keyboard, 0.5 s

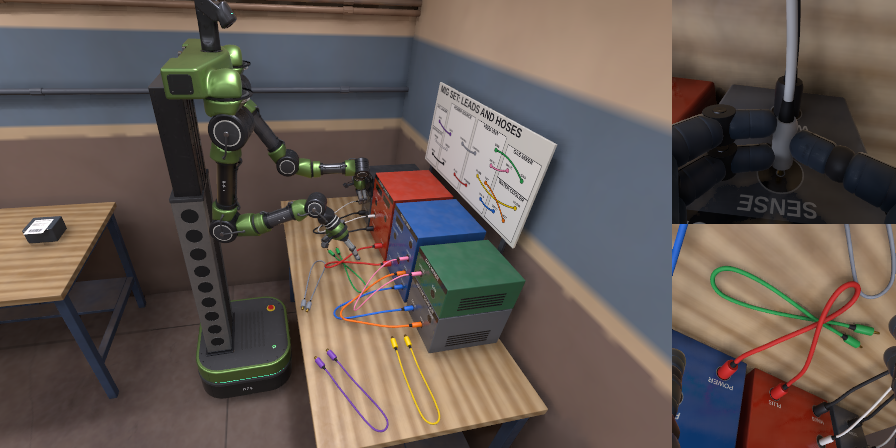R 56 861 1087, 17 95 26, -84 0 54, 126, tips 0 -75 146, 12 74 147, -12 74 147. L 171 942 1597, 15 99 -2, -21 5 98, 7, tips 0 12 128, 12 -13 130, -12 -12 130. Base. Camera 1061, 2 56 83, 100 -4 0

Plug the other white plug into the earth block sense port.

L> d4 w1 x7 thumb 0 -2 -2 index 0 2 -1 middle 0 2 -1
